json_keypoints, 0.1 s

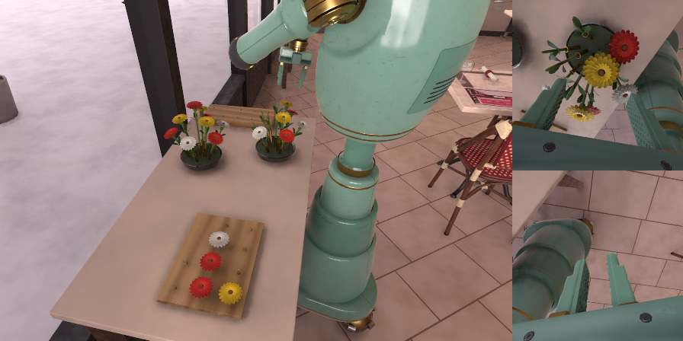R 274 -298 1004, 0 0 -100, 14 -99 0, 22. L 326 25 1079, -3 22 -98, -64 -76 -15, 69. Base. Camera -444 802 1551, 60 -48 -63, -63 -78 0
{"right": {"points": [273.9, -298.5, 1124.2, 271.4, -277.6, 1004.2, 277.1, -318.9, 1004.2]}, "left": {"points": [329.8, -1.7, 1196.0, 297.6, -9.2, 1072.3, 354.6, 58.4, 1085.6]}, "base": [0.0, 0.0, 0.000]}

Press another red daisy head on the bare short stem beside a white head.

{"right": {"points": [273.7, -298.0, 1124.2, 271.2, -277.1, 1004.3, 276.9, -318.4, 1004.2]}, "left": {"points": [342.9, 34.0, 1206.5, 310.3, 24.5, 1083.0, 365.5, 93.6, 1095.4]}, "base": [0.2, -0.1, 0.000]}
